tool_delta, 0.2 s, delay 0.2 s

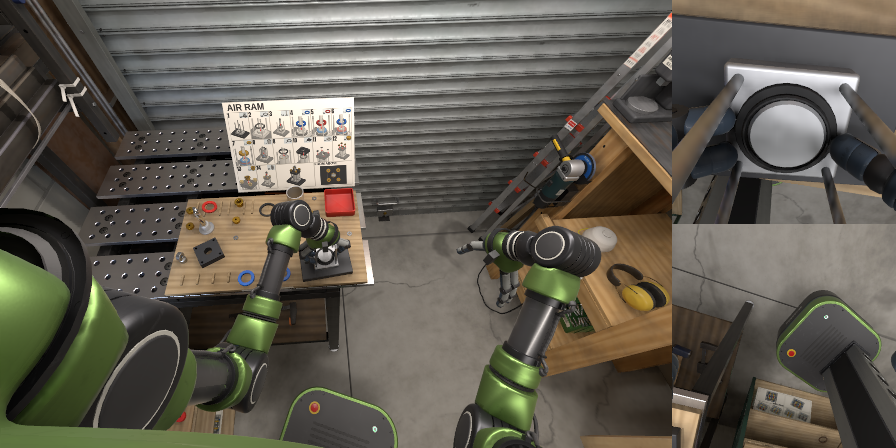R 350 679 311, 0 100 0, 47 0 -88, 126, tips 0 -75 146, 12 74 147, -12 74 147. L -34 809 426, 0 100 -1, 98 0 18, 50, tips 0 34 131, 12 -34 133, -12 -33 132. Base. Camera 859, 0 83 56, 100 0 0

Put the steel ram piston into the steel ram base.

R500500500500500500500i500500500m500500500 L500500452500500500499t500500500i500501499m500500500 B500500500
